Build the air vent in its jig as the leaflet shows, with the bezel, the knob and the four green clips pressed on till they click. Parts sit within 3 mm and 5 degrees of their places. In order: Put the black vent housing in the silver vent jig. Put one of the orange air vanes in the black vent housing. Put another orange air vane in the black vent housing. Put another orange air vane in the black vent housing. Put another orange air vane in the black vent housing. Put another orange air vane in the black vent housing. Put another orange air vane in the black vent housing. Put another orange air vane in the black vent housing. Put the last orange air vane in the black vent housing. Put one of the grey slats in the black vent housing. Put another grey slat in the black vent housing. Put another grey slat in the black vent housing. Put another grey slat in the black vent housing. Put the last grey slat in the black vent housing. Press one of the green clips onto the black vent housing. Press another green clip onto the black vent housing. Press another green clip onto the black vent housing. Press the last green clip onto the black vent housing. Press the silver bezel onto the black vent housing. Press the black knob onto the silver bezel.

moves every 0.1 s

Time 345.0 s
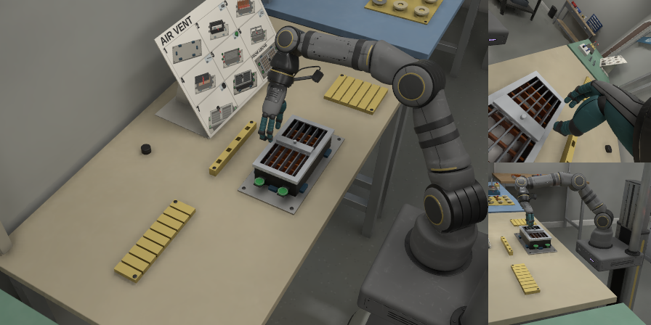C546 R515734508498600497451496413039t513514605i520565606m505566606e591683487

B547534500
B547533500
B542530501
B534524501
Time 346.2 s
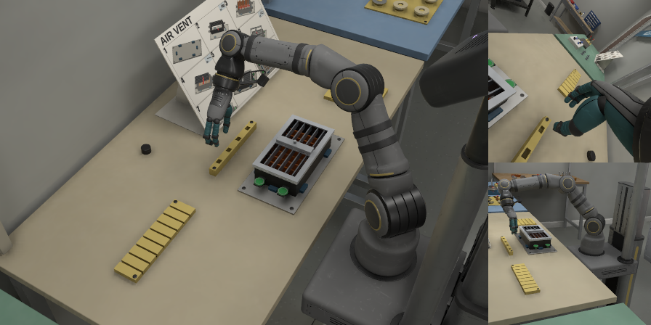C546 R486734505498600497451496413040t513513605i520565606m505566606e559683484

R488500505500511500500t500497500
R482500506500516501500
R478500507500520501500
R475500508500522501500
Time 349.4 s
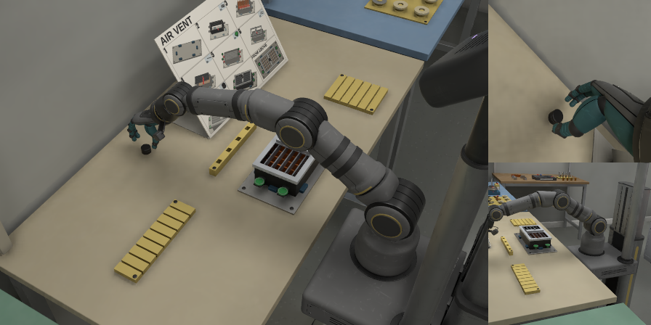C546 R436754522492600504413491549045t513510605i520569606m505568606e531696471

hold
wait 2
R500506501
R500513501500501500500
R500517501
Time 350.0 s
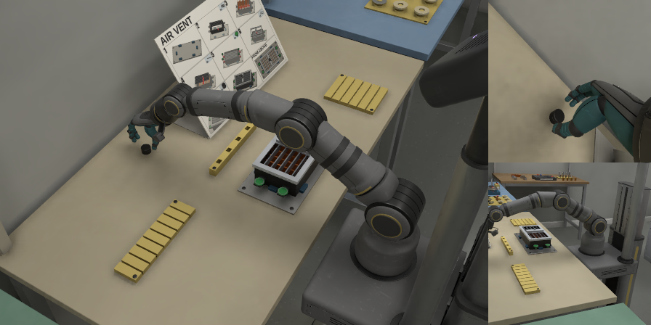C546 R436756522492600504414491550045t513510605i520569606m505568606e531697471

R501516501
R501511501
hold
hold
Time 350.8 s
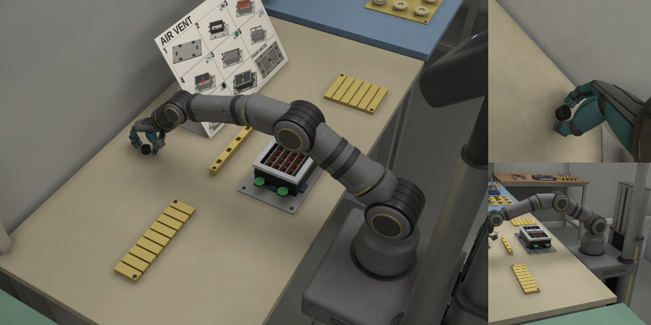C546 R436760522492600505414491550038t513514605i520565606m505564606e530698472

Rt500505500i500495500m500494500
Rt500504500i500494500m500494500
Rt500504500i500494500m500494500
Rt500504500i500494500m500494500
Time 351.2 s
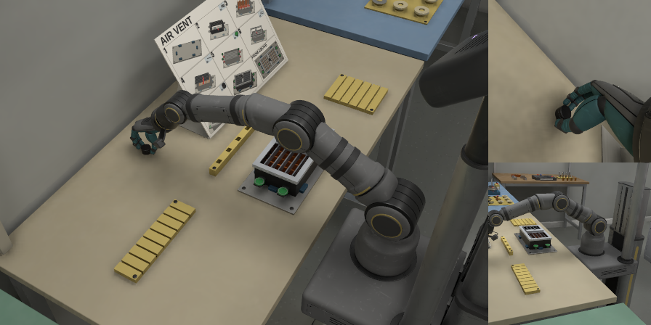C546 R436760522492600505414491550026t513519605i520559606m505557606e530698471

Rt500505500i500494500m500494500
Rt500505500i500494500m500494500
Rt499500500i500494500m500499499
Rt500503499i500498499m500497498
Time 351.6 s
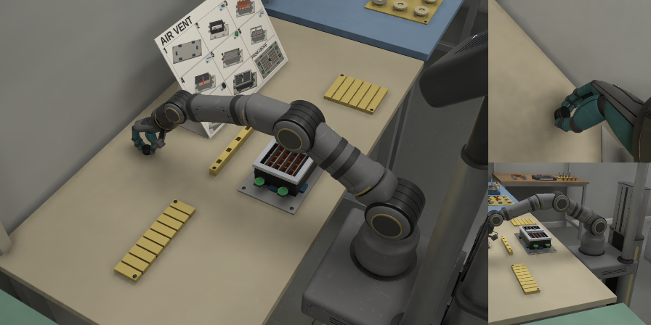C546 R436760522492600505414491550021t513520605i520554606m505554606e530698471

Rt500506498m500497498
hold
Rt500505499
R500498501
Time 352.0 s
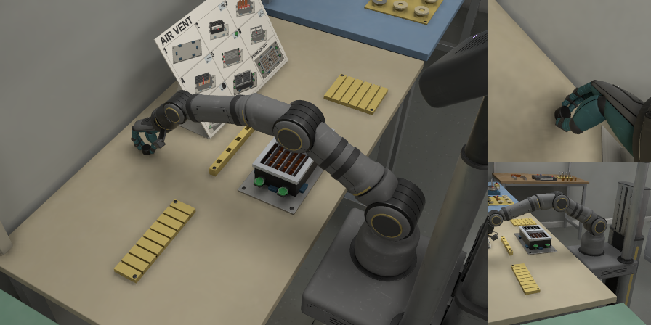C546 R436760522492600505414491550020t513521604i520554605m505554606e530698471

R501492501
R501483500
R501468500
R500454500
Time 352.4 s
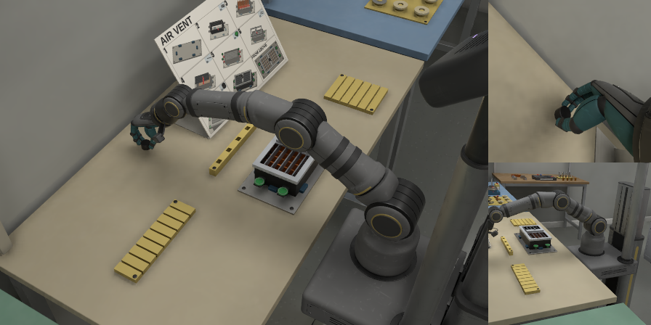C546 R436756522492600505414491550021t513520604i520554605m505554606e531697471

R501442500
R505436500500499500500
R522445498500493500500
R541459496499487500500
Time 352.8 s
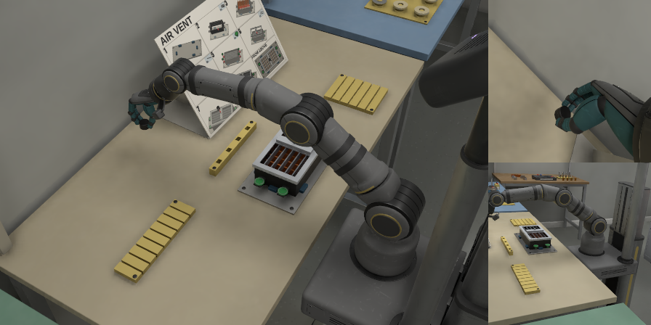C546 R439736522492600504412491547021t513520604i520554605m505554606e533692470

R559476494499482499500
R568488492500479499500
R572496490500477499500
R574499490500477500500
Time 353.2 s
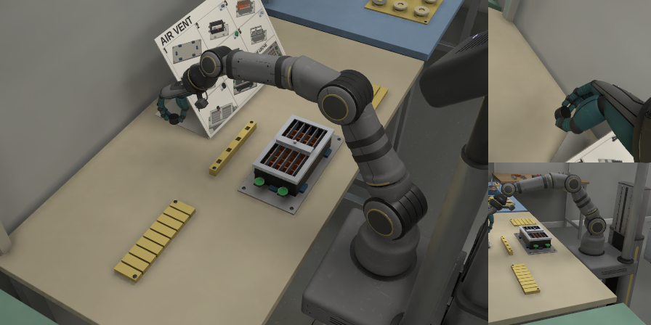C546 R460732519492600502404491527021t513520604i520554605m505554606e551678470

R574500490500476500500
R574501490500476500500
R574501490500476499500
R574501491499476499500
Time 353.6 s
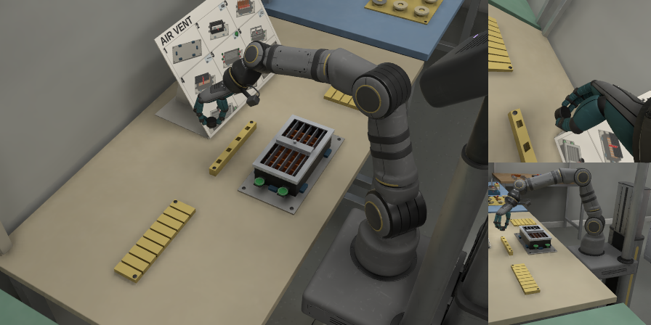C546 R483732516491600501400491501021t513520604i520554605m505554606e567670466

R574501491499477499500t501505499i499498499
R574500491499477500500
R574500491499476500500
R573500491499476500500
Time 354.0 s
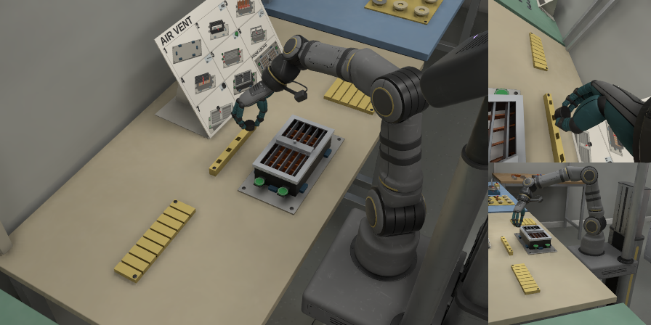C546 R504732513491600499402491480020t514520604i520554605m505553605e574667459

R572500492499477500500
R568501492499478499500
R557506493499482499500
R544512495499486499500
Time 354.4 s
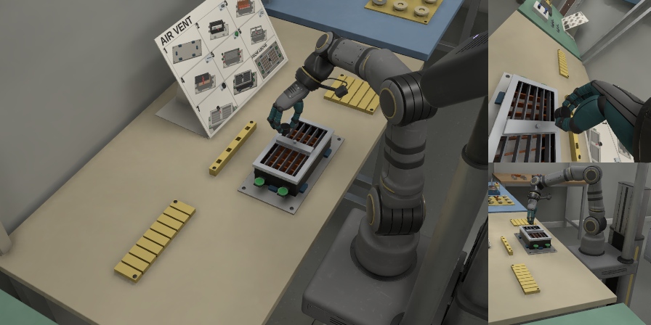C546 R527733510492600497411491456020t514520604i520554605m505553605e577666455

R528515497499491499500
R515515499
R506511500
R502508500
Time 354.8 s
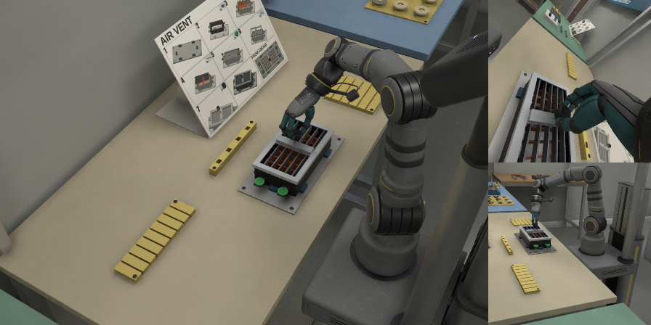C546 R532737509492600496414491451020t514520604i520554605m505553605e577666456

R500504500
hold
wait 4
R499501501
R499502501501500499500
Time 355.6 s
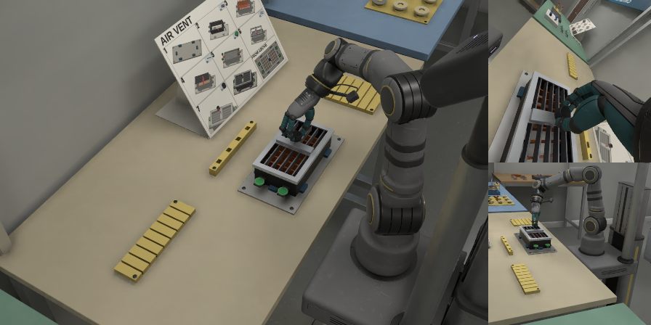C546 R532738509493600496414492450020t514520604i520554605m505553605e577666456

R499503501
R499503501
Rt499505499i500498500
R500503501
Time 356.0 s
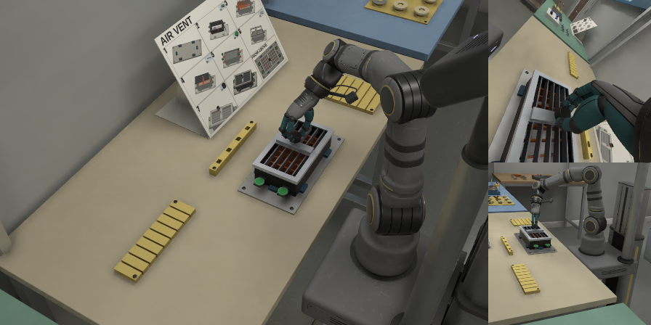C546 R532739509494600496414493450020t514520604i520554605m505553605e577666457

R500503501
R500503500
hold
R499502500
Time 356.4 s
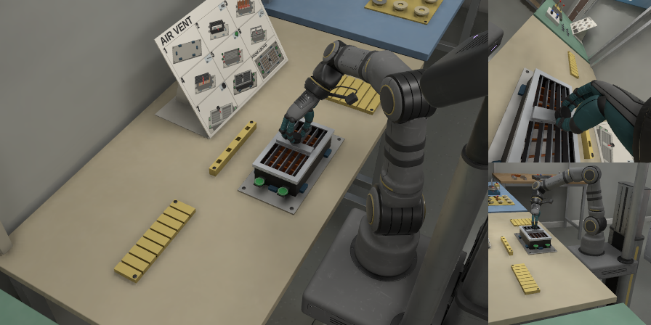C546 R532740509494600497414493450020t513520604i520554605m505554605e577667457

hold
hold
hold
R500502500t500507499
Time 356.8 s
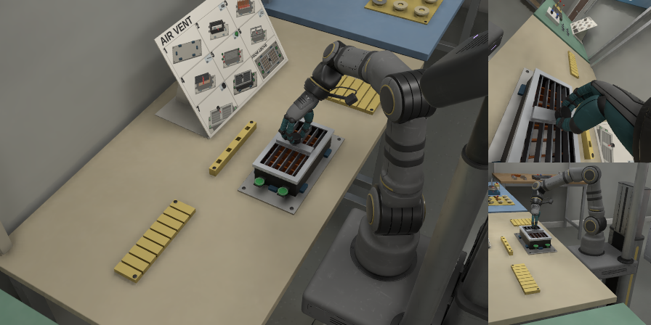C546 R532740509493600497414493450020t513521604i520554605m505554605e577667457

R500504500501500499500t501512497i500495499m500494498
R500505500t501518495i499492498m500492497
R500506500m500491497
R500506501
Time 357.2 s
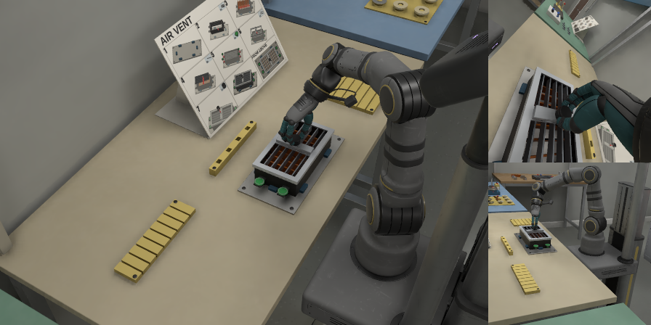C546 R532741509494600497413494450019t512522604i520553605m506554606e577667457

R500505501
R500504501t502517495
hold
R500500500
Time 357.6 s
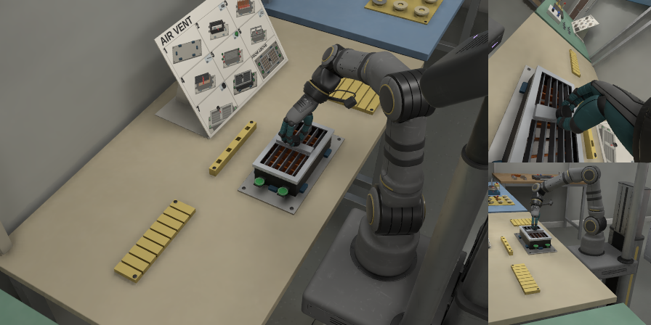C546 R532742509494600497413494450018t512523604i520553605m506554606e577667458

R500498500
R500497500
R500496500
Rt503517495m499490496
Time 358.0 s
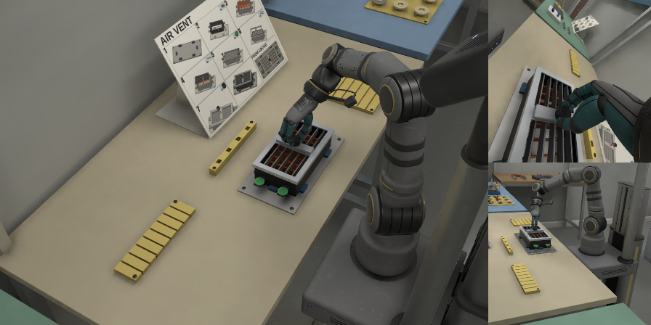C546 R532742509494600497413494450019t512522604i520553605m506554606e577667457

hold
R500497501
hold
hold
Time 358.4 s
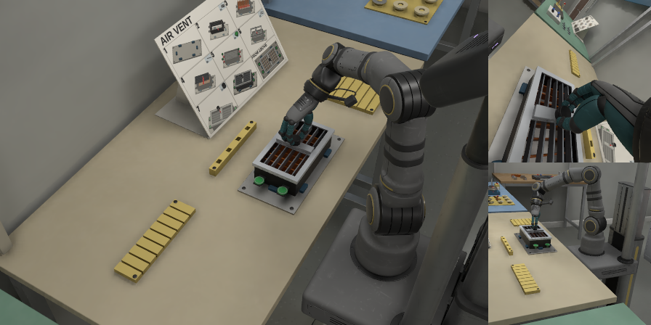C546 R532741509494600497414494450019t513522604i520553605m505554606e577667457

hold
R500499500
hold
R500500500
R500501500t502513497i499494498m500493497
Rt501504499i500498499m500497499
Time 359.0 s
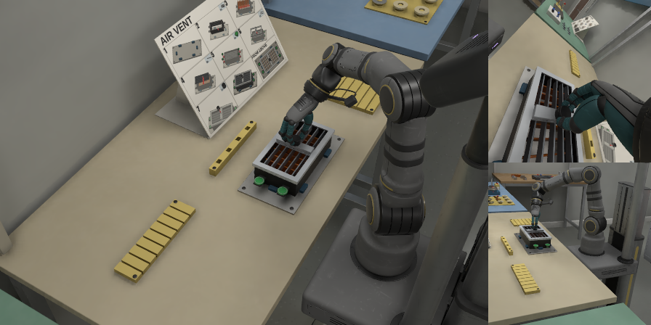C546 R532741509494600497414494450019t513522604i520553605m505554606e577667457

Rt500499500i500501500m500501500
R500500501t500499500i500501500m500501500
Rt500498500i500502500m500502500
Rt500498500i500502500m500502500
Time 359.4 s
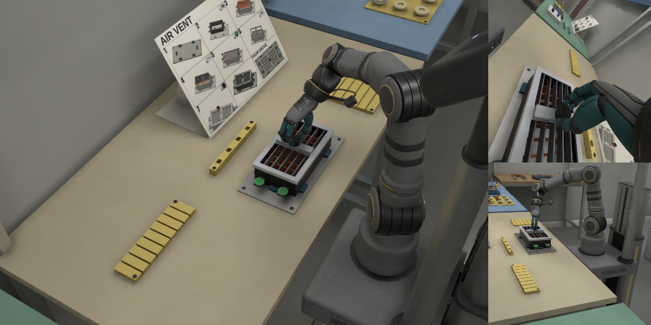C546 R532742509494600498413494450024t513520604i521556605m505556606e577667457

R500500500t500495500i500507500m500507499
Rt500490500i500511500m500512499
Rt500492500i500510500m500510499
Rm500505500
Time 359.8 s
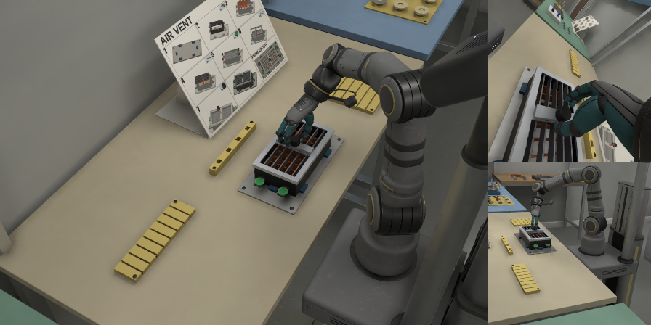C546 R532742509494600498413494450043t513511604i521566606m505567605e577667457

Rt500499500m500501500
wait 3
R500498501
R500493501
R500486500t500498500i499502500m500502500
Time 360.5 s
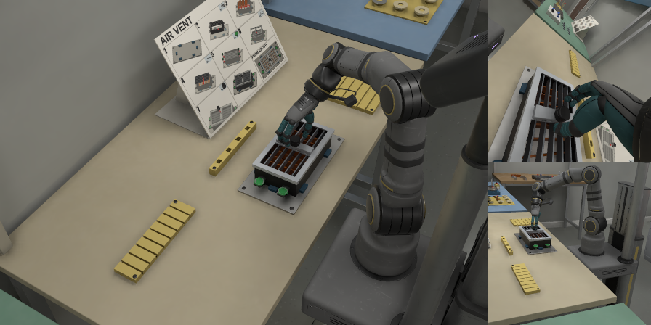C546 R532740509494600498413494450044t512511604i520568605m505568605e577667457

R499475500t500492500i499508500m500508500
R499466500t500487500i500513500m500513500
R499458500t500487500i500513500m500513500
R500455500
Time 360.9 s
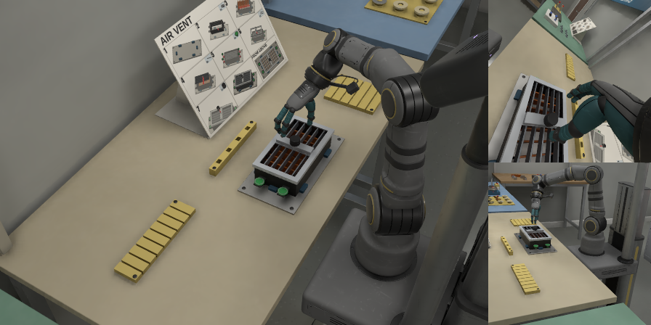C546 R532732509494600498413494450068t512499605i520580606m506580606e577666454

R500457500
R500463500
R500472501
R500480501
